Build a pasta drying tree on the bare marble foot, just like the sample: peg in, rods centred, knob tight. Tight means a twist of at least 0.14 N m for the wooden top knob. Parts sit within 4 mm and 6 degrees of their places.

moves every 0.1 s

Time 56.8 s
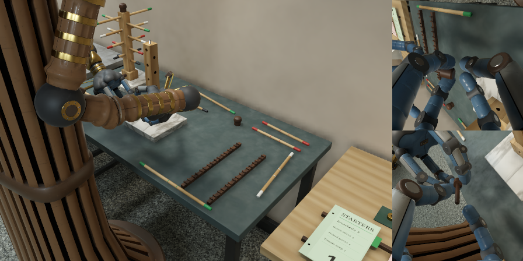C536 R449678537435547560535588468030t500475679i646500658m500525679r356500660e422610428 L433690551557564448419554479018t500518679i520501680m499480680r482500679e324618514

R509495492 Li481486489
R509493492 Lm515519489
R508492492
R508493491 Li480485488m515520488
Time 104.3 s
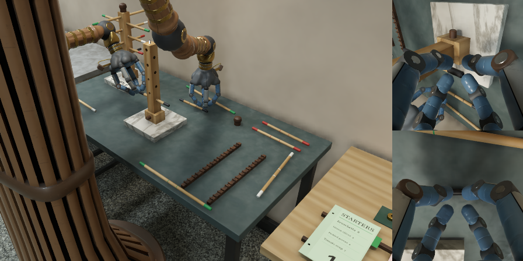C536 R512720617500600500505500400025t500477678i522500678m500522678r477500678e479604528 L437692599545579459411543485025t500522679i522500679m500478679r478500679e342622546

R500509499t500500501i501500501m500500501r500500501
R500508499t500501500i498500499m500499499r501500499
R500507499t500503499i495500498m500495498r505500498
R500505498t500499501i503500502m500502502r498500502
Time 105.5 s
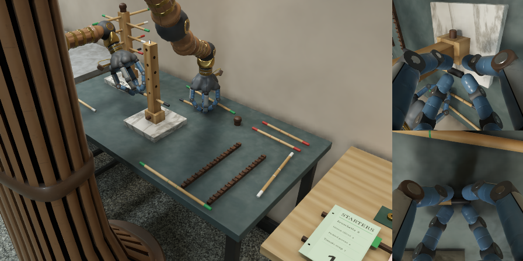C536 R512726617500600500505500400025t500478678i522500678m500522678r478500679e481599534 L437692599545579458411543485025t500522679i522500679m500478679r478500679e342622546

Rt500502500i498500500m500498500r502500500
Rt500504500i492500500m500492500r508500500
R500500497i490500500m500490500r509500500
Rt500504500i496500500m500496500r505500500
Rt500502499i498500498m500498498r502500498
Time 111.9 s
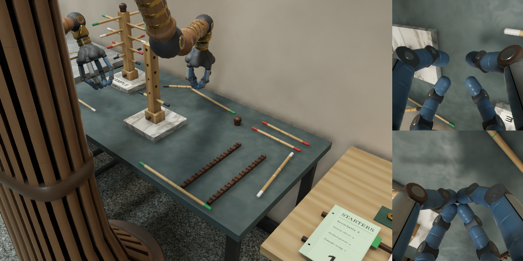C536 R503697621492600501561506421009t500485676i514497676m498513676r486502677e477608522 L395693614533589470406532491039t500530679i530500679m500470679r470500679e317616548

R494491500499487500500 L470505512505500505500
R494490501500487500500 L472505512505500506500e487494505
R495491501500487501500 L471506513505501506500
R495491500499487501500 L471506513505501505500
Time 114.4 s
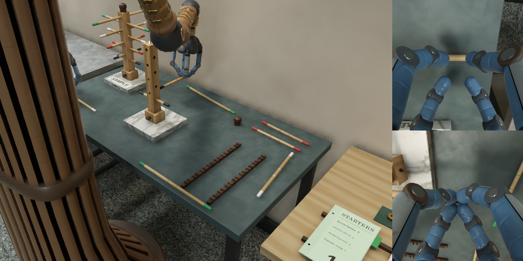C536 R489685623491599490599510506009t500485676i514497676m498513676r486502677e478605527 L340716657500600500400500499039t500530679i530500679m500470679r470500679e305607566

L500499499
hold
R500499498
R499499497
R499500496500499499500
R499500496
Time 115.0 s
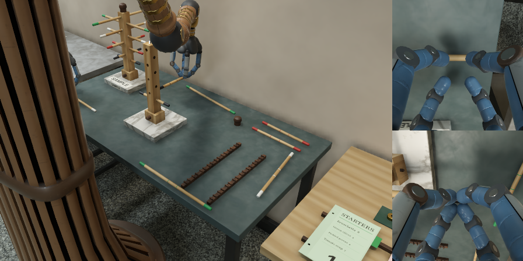C536 R489685622491599490599509506009t500485676i514497676m498513676r486502677e478606526 L340716657500600500400500499039t500530679i530500679m500470679r470500679e305607566

R498499496501500500500
R498499496
R498500495
R497499494
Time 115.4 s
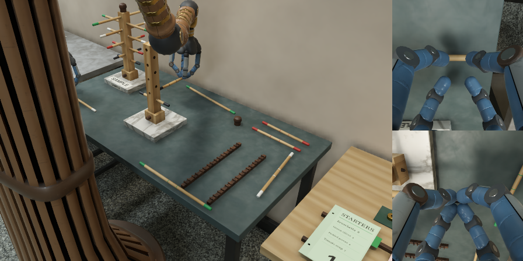C536 R488685621492599491599509506009t500485676i514497676m498513676r486502677e477607524 L340716657500600500400500499039t500530679i530500679m500470679r470500679e305607566

R497499494
R497499495
R497499495
R497500495
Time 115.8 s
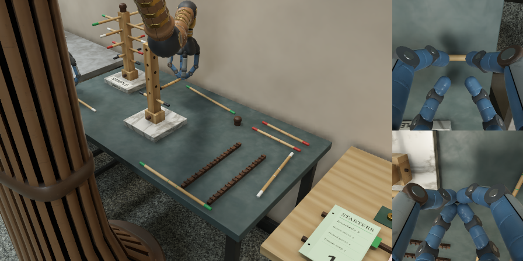C536 R486685619492599491599509506009t500485676i514497676m498513676r486502677e476608522 L340716657500600500400500499039t500530679i530500679m500470679r470500679e305607566

R497500495
R496499495
R496499494
R496499494
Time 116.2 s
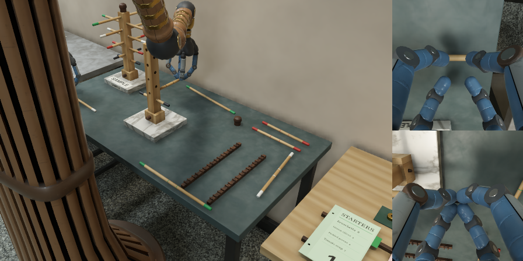C536 R485685618492599491599509506009t500485676i514497676m498513676r486502677e475610520 L340716657500600500400500499039t500530679i530500679m500470679r470500679e305607566

R496499495
R497500496
R497500495
R497499495
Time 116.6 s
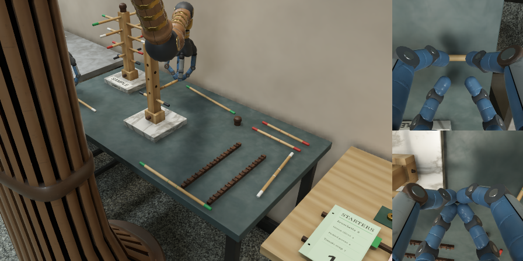C536 R483685616492599491599509506009t500485676i514497676m498513676r486502677e474611519 L340716657500600500400500499039t500530679i530500679m500470679r470500679e305607566

R497499494
R497499494
R497499494
R497499495
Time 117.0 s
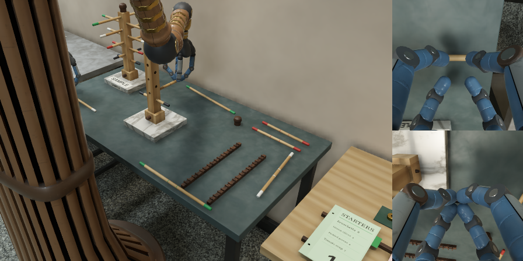C536 R482685614492599491599509506009t500485676i514497676m498513676r486502677e473612517 L340716657500600500400500499039t500530679i530500679m500470679r470500679e305607566

R497499495
R497499495
R497499494
R497500494
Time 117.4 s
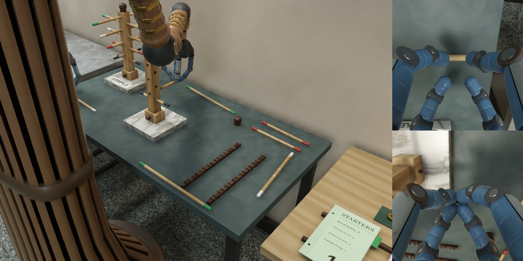C536 R480685612492599491599509506009t500485676i514497676m498513676r486502677e472613515 L340716657500600500400500499039t500530679i530500679m500470679r470500679e305607566

R497500495
R497499495
R496499495
R496499494
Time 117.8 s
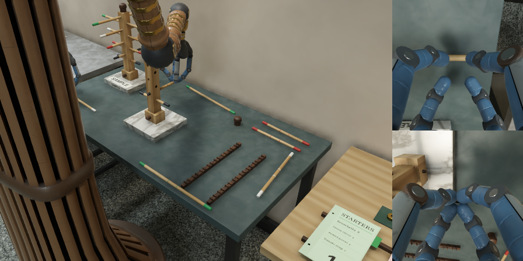C536 R478685611492599491599509506009t500485676i514497676m498513676r486502677e472614513 L340716657500600500400500499039t500530679i530500679m500470679r470500679e305607566

R496499494
R496499494
R497499495
R497499495
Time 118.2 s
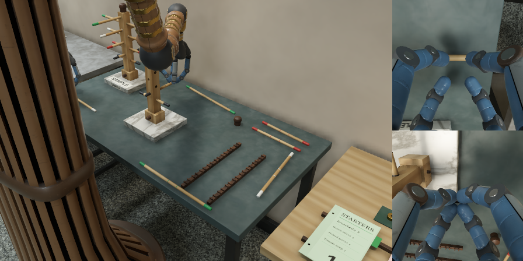C536 R477685609492599491599509506009t500485676i514497676m498513676r486502677e471615511 L340716657500600500400500499039t500530679i530500679m500470679r470500679e305607566

R497500495
R497500495
R497500494
R497499494
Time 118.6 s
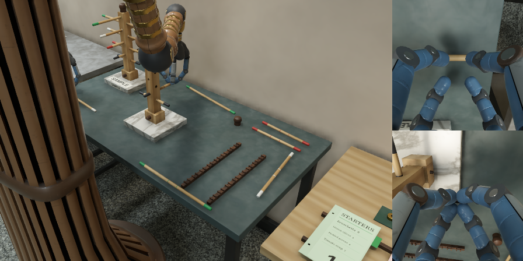C536 R475685607492599491599509506009t500485676i514497676m498513676r486502677e470615509 L340716657500600500400500499039t500530679i530500679m500470679r470500679e305607566

R497499495
R497499495
R497500494
R497500494
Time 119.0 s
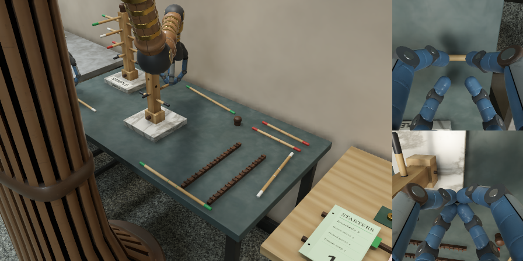C536 R474685605492599491599509506009t500485676i514497676m498513676r486502677e469616508 L340716657500600500400500499039t500530679i530500679m500470679r470500679e305607566

R497499494
R497498495
R497499495
R497500495
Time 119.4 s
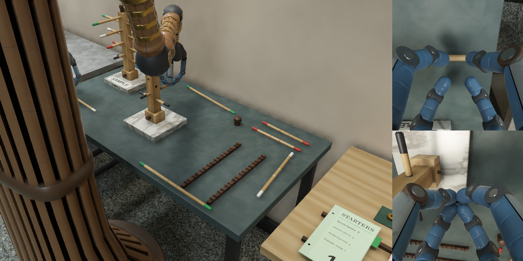C536 R472685604492599491599509506009t500485676i514497676m498513676r486502677e468617506 L340716657500600500400500499039t500530679i530500679m500470679r470500679e305607566

R497500496
R498499497
hold
hold
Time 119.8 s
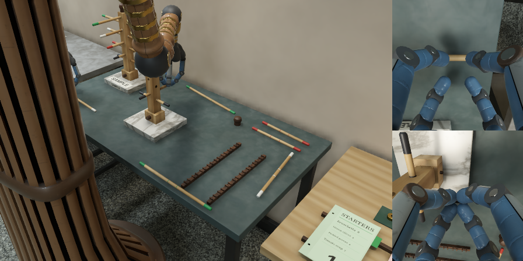C536 R471685603492599491599509506009t500485676i514497676m498513676r486502677e468617505 L340716657500600500400500499039t500530679i530500679m500470679r470500679e305607566

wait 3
R499499498
R498499497
R498500496
R498500496
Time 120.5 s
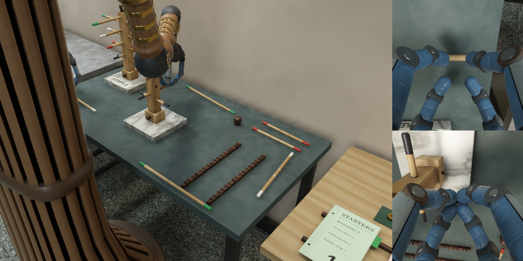C536 R470685602492599491599509506009t500485676i514497676m498513676r486502677e467618504 L340716657500600500400500499039t500530679i530500679m500470679r470500679e305607566

R497499495
R497499495
R498499496
R499499497
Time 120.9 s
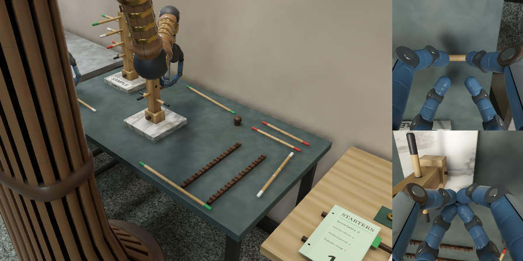C536 R469685601492599491599509506009t500485676i514497676m498513676r486502677e467618503 L340716657500600500400500499039t500530679i530500679m500470679r470500679e305607566

hold
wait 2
Rt500504498i493503496m502493496r508498495
Rt500497500i501503499m502501499r500498498
Rt500490502i510503502m502510502r491498501
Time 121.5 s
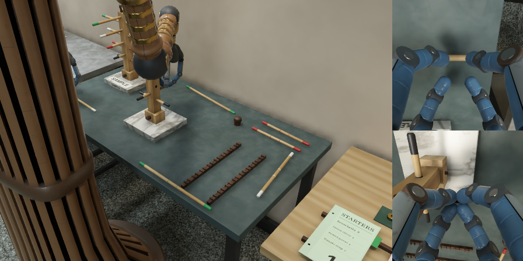C536 R469685601492599491599509506009t500485676i514497676m498514676r486502676e467618503 L340716657500600500400500499039t500530679i530500679m500470679r470500679e305607566

Rt500488503i513503503m502513503r487498503
Ri513502503m502513503r487499503
Rt500496501i507500502m501507502r493500502
hold
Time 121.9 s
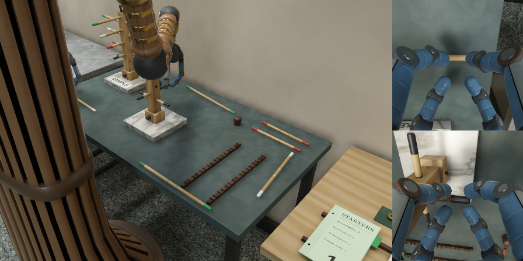C536 R469685601492599491599509506034t500474679i527500679m500527679r473500679e467618503 L340716657500600500400500499039t500530679i530500679m500470679r470500679e305607566

hold
Ri499500500
Ri499500500
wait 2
R501499499
R501498500
R502497501
R503497502
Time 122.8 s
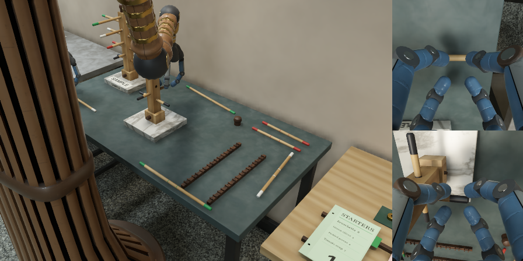C536 R470684601492599491599509506034t500473679i527500679m500527679r473500679e467618503 L340716657500600500400500499039t500530679i530500679m500470679r470500679e305607566

R505496503
R506495503
R508494504
R512494505
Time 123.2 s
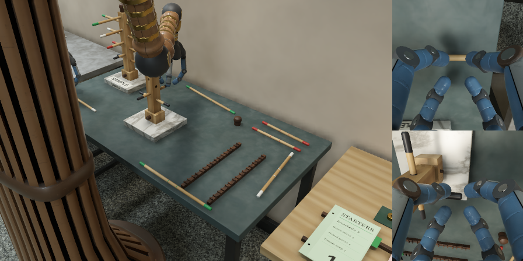C536 R472683603492599491599509506034t500473679i527500679m500527679r473500679e468617506 L340716657500600500400500499039t500530679i530500679m500470679r470500679e305607566

R517495507500502499500
R521497507500504499500
R525499507500507499500e512494511
R529501506500509499500
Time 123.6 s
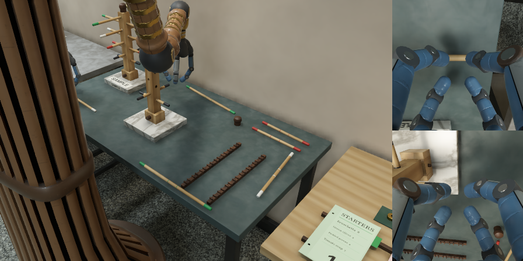C536 R481682607492599491600508500034t500473679i527500679m500527679r473500679e472615510 L340716657500600500400500499039t500530679i530500679m500470679r470500679e305607566

R532502504500512498500
R533503502500514498500
R533503500501515498500
R532504497501516498500
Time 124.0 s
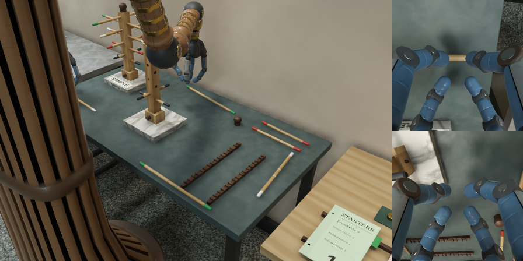C536 R495683609493599492598506480034t500473679i527500679m500527679r473500679e476613512 L340716657500600500400500499039t500530679i530500679m500470679r470500679e305607566

R531505495500516497500
R531505493500516497500
R531505490500516498500
R531506488500515498500
